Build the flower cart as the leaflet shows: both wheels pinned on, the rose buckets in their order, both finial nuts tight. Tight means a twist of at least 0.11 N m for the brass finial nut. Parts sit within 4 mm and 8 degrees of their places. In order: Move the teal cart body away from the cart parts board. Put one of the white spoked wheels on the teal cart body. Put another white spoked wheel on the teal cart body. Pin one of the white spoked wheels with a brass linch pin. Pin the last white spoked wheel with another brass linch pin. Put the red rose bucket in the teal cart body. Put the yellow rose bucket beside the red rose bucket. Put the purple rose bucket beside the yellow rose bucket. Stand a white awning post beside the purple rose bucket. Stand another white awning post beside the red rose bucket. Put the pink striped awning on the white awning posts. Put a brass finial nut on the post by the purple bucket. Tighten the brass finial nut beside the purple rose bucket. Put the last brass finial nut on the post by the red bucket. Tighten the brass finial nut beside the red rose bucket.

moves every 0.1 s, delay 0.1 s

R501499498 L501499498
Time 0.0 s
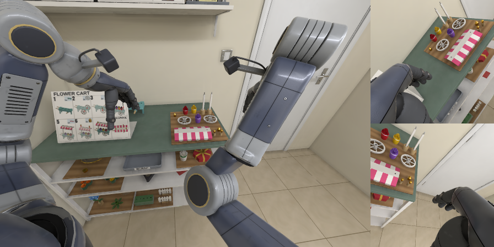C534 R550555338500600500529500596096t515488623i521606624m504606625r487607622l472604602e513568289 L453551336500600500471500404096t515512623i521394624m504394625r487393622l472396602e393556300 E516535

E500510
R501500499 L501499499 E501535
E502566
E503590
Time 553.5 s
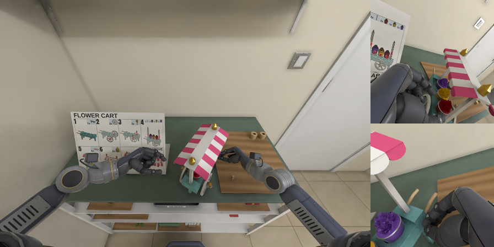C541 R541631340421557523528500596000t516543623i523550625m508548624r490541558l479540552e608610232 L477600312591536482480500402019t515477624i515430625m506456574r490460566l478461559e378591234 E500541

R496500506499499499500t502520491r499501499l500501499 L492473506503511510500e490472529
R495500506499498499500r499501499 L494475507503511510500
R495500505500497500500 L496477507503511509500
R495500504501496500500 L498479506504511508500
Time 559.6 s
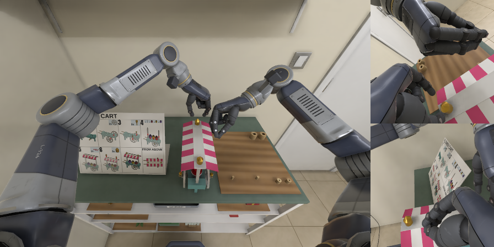C541 R524575323472573438409500541000t516543623i523550625m508548624r490543556l478542551e609570289 L513579355500600500400500502019t515477624i515430625m506456574r490460566l478461559e428550313 E500541

R484497493501492500500 L500502499
R491498496
R497499498500499500500
hold
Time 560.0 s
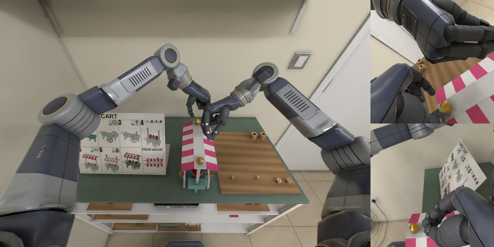C541 R519574320478573436405500532000t516543623i523550625m508548624r490543556l478542551e604569295 L513580355500600500400500502019t515477624i515430625m506456574r490460566l478461559e429550313 E500541

hold
Rt501519492i497490496m498495497 L499500499
Rt501512495i499499500m498493495
Rt499491503i500519504m497488484r500500501l500500501
Rt498464504i496541502m497487467r500499502l501499503
Rt497452501i494549498m499494456r500499505
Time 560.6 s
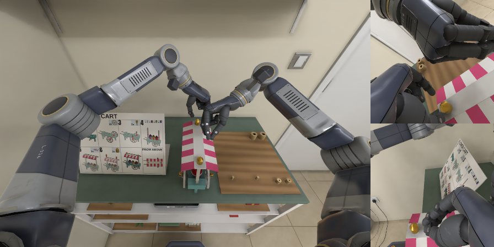C541 R519574321478573436405500532000t517543624i524554627m507547622r490543556l478542551e603569295 L513580356500600501400500502019t515477624i515430625m506456574r490460566l478461559e428550314 E500541

Rt500458498i495532497m501505467r500498508l501498507
Rt501474495i495518495m502506486
Rm501502497r500501503
Rm501502498r500500502l500500502
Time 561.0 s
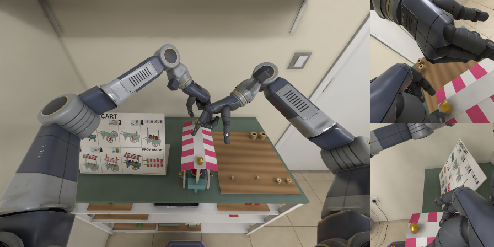C541 R519574321478573436405500532063t515493625i518601625m506542576r490540564l479539557e603569295 L513580356500600501400500502019t515477624i515430625m506456574r490460566l478461559e428550314 E500541

hold
hold
Rt500499500
hold
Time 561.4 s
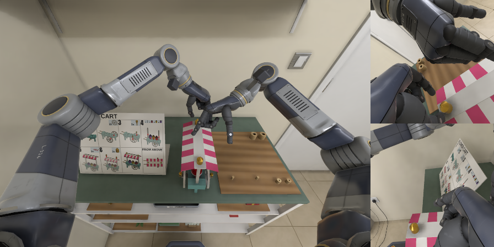C541 R519574321478573436405500532069t515488623i516601625m507544574r490540566l479539559e603569295 L513580356500600501400500502019t515477624i515430625m506456574r490460566l478461559e428550314 E500541

hold
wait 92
R499500498t500503501i499500500
R497503497t500514501i499492500 L499500499
R495506495t500516501i500489500 L499502499
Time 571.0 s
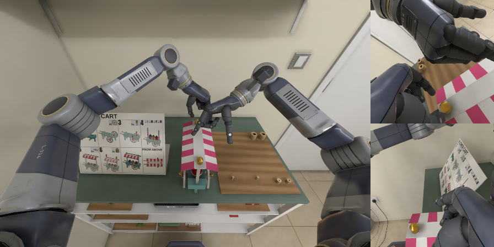C541 R519574320478573436405500532069t515488623i516601625m507544574r490540566l479539559e603569295 L513580356500600501400500502019t515477624i515430625m506456574r490460566l478461559e428550314 E500541

R493509493t500513500i500489499e501503499 L499504498
R491511492t500511500i500490500 L499504498e500501500
R491511491500501500500t500514500i500487500 L499505499
R490511491t500514500i500487500 L499505499
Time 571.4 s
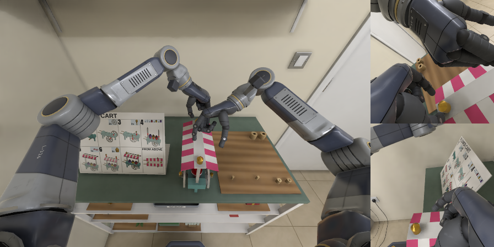C541 R517577319478573436405500532047t515504624i515589625m507544574r490540566l479539559e604570294 L513581355500600500400500502019t515477624i515430625m506456574r490460566l478461559e428550313 E500541

R492511492t500511500i500488500 L500506498
R493511492t500507500i500495500 L500505498
R494510492t500501500i500496500 L499505499
R495509491t500502500 L499505499
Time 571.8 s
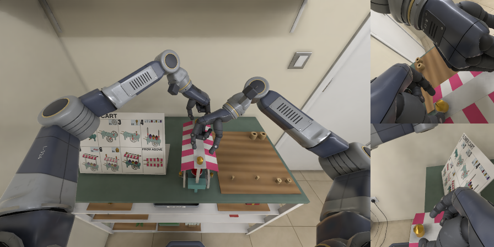C541 R513583315478573436406500533023t515520624i515573625m507544574r490540566l479539559e604573293 L513584355500600500400500502019t515477624i515430625m506456574r490460566l478461559e428552314 E500541

R496508492t500503499i500494499 L499505499
R497507492t500502500i500499500 L499505500
R497506493i500501500 L499505500
R498505494 L499504499499500500500
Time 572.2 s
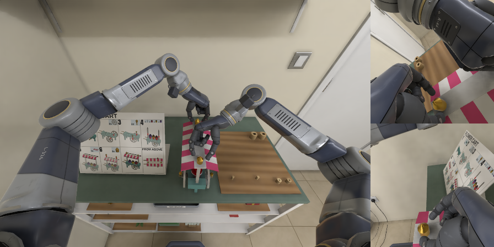C541 R511587312478573436406500533018t515523624i515569625m507544574r490540566l479539559e605576292 L512586356500600501400500502019t515477624i515430625m506456574r490460566l478461559e427553314 E500541

R499504495 L500503498
R499502496 L500502498
hold
R499500499
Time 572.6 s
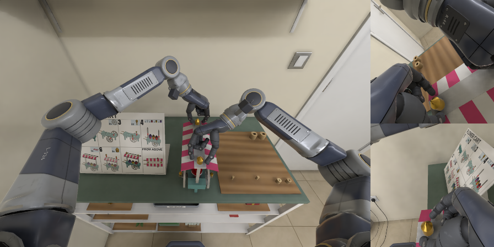C541 R511589310477573436406500533020t515523624i515571625m507544574r490540566l479539559e605578291 L513588356500600500400500502019t515477624i515430625m506456574r490460566l478461559e427554314 E500541

R499500499
hold
Lt500497500i500503500
L500499500t500496500i500504500
hold
Lt499497500i499504500
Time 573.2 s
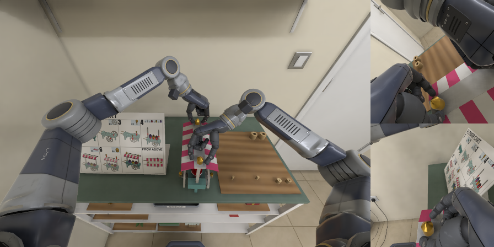C541 R511589310478573436406500533020t515523624i515571625m507544574r490540566l479539559e605578291 L513588356500600500400500502015t516474624i516432625m506456574r490460566l478461559e427554314 E500541

Lt499497500i499504500
Lt500497500i500504500
Lt500496500i500505500
Li500505500
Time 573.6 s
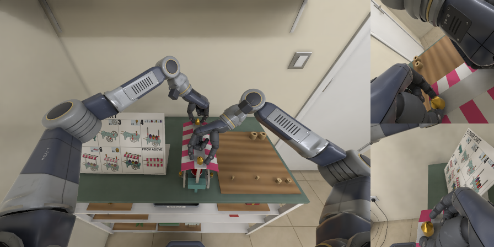C541 R511589310478573436406500533020t515523624i515571625m507544574r490540566l479539559e605578291 L513588356500600500400500502010t515471624i515436625m506456574r490460566l478461559e428554314 E500541

Lt500496500i500505500
Lt500498499i500503499
Lt501493498i501507498m500500498r500500498l501500498
Lt501491497i502509497m500500497r500500497
Lt501490497l501499497
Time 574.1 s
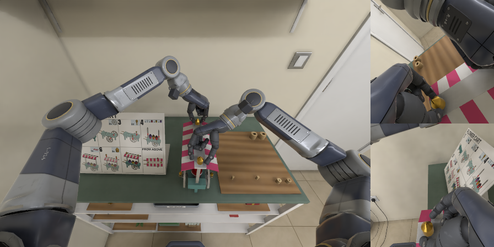C541 R511589310478573436406500533020t515523624i515571625m507544574r490540566l479539559e605578291 L513588356500600500400500502007t515469624i515440625m506456573r490460565l479461558e428554314 E500541

Lt501489497i502509497m500500497r500500497
Li501510497m500500497r500500497l500500498
Lm500500497l500500498
Lm500500497r500500497l500500498
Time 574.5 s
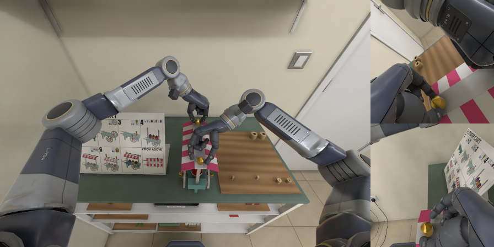C541 R511589310478573436406500533020t515523624i515571625m507544574r490540566l479539559e605578291 L513588356500600500400500502006t515469624i516440625m506456569r490460561l479460555e428554314 E500541

Lt501489497i502511496m500500497l500499498
Lt501488497m500500497r500499497l500499498
Lm500500497l500499498
Lm500500497l500499498
Lt501488496i501512496m500500497r500499499
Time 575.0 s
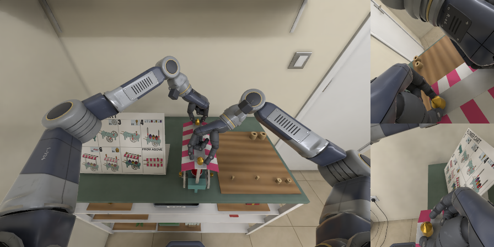C541 R511589310478573436406500533020t515523624i515571625m507544574r490540566l479539559e605578291 L513588356500600500400500502006t515469624i516440625m506455566r490459558l479459553e428554314 E500541

Lt501487496l500499499
Li502513496r499499499
R501500497 Lr499499499
R502500496 Lt501487496i502514495r499499499
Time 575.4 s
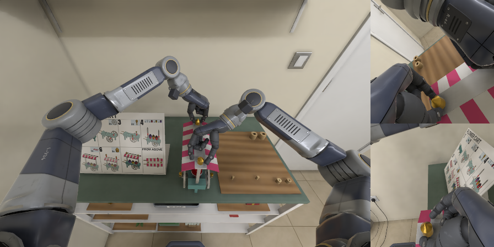C541 R511589310478573436406500533020t515523624i515571625m507544574r490540566l479539559e605578291 L513588356500600500400500502005t515468624i516440625m506455563r490458556l478458551e428554314 E500541

R501499496 Lt501486496
Re501496500
hold
Lt502485496i503514495r500499500
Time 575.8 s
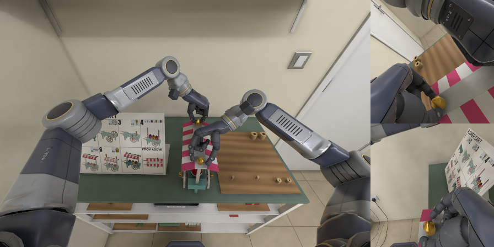C541 R511589309478573436406500533020t515523624i515571625m507544574r490540566l479539559e606578290 L513588356500600500400500502005t515468624i516440625m506455563r490458556l478458551e427554314 E500541

Rt500504500i500497500 Lt502485495i503515494
Rt500505500i500496500 Lt502484495
Rt500505500i500496500 Li502516494
Rt500504500i500496500
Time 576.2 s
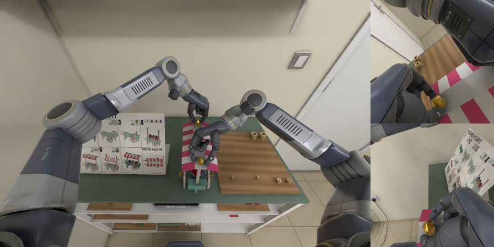C541 R511589309478573436406500533015t515526624i515569625m507544574r490540566l479539559e606577290 L513588356500600500400500502005t516468624i516440625m506455563r490457556l478458551e427554314 E500541

R499500499t500504500i500496500
Rt499500500i500496500
Ri500498500
Rt500508498i501493498m500500499r500500499l500500499
